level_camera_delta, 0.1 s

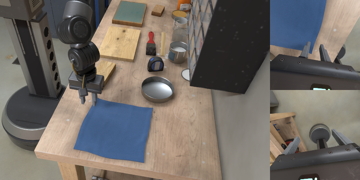R -670 499 649, 0 100 0, -99 0 14, 110. L -124 642 580, 0 100 0, -98 0 17, 32. Camera 1582, 5 70 71, 100 -7 0

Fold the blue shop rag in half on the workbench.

R500500500 L500510500
